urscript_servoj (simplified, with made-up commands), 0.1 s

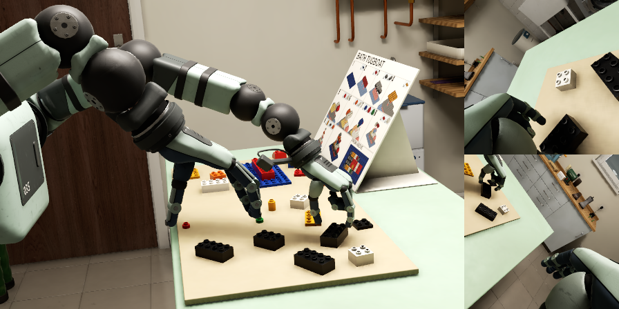R joints 158 69 53 103 77 -15 -68, 463 -372 214, 0 0 -100, 98 21 0, 81, tips 13 -10 103, 18 89 104, 3 89 105, -11 90 102. L joints 119 -18 4 56 -11 -23 -1, 666 -32 52, 0 0 -100, -87 49 0, 28, tips 12 -11 105, 12 -68 106, 6 -36 62, -8 -34 55. Torso joints 605. Base. Camera 496 -1109 490, 0 96 -27, 100 -2 -8
right: servoj([2.7522, 1.2053, 0.9277, 1.8009, 1.3366, -0.2599, -1.1783])
right: rq_move(0)
right: set_thumb([0.013, -0.010, 0.103])
right: set_index([0.018, 0.089, 0.104])
right: set_middle([0.003, 0.089, 0.105])
right: set_ring([-0.011, 0.090, 0.102])
left: servoj([2.0735, -0.3218, 0.0762, 0.9803, -0.1989, -0.4067, -0.0196])
left: rq_move(165)
left: set_thumb([0.012, -0.011, 0.105])
left: set_index([0.012, -0.068, 0.106])
left: set_middle([0.006, -0.036, 0.062])
left: set_ring([-0.008, -0.034, 0.055])
set_torso([0.605])
set_base([0.000, 0.000, 0.0000])

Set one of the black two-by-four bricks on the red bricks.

left: servoj([2.0526, -0.3264, 0.0723, 0.9718, -0.1884, -0.3967, -0.0165])
left: rq_move(166)
left: set_index([0.013, -0.067, 0.106])
left: set_ring([-0.008, -0.034, 0.056])
set_base([0.000, 0.000, 0.0002])
